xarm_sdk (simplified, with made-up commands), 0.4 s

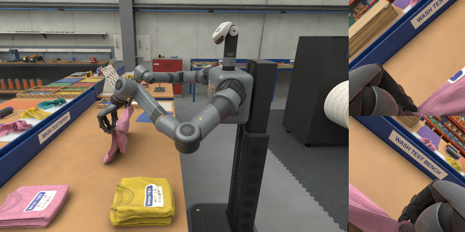R 609 -188 205, -8 0 -100, 100 -1 -8, 0, tips 18 46 120, 25 60 125, 6 58 125, -13 52 121. L 616 189 205, -10 0 -100, -100 2 10, 0, tips 15 -38 124, 24 -52 125, 6 -52 126, -13 -47 121. Base. Camera 328 1097 606, 0 -94 -35, -100 0 1
right.set_servo_cartesian([609.5, -188.1, 204.7, -175.3, 0.2, 89.4])
right.set_gripper_position(0)
right.move_thumb(18.2, 45.7, 120.2)
right.move_index(24.7, 60.3, 125.0)
right.move_middle(5.6, 58.0, 124.7)
right.move_ring(-13.0, 52.0, 121.0)
left.set_servo_cartesian([615.9, 188.6, 204.8, 174.5, 0.0, -90.9])
left.set_gripper_position(0)
left.move_thumb(15.2, -38.5, 124.4)
left.move_index(23.9, -51.9, 125.4)
left.move_middle(5.6, -52.2, 125.6)
left.move_ring(-12.6, -47.3, 120.9)
base.move(0.0, 0.0, 0.0)

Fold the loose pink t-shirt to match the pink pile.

right.set_servo_cartesian([571.5, -193.5, 232.9, -172.7, -0.1, 88.9])
right.move_thumb(21.3, 66.8, 109.0)
right.move_index(22.7, 39.2, 116.0)
right.move_middle(5.6, 47.6, 119.8)
right.move_ring(-13.2, 52.8, 121.1)
left.set_servo_cartesian([581.1, 196.7, 232.0, 172.4, 0.3, -90.9])
left.move_thumb(21.5, -75.6, 105.9)
left.move_index(21.8, -28.5, 114.2)
left.move_middle(5.6, -40.0, 118.8)
left.move_ring(-12.9, -47.2, 120.9)
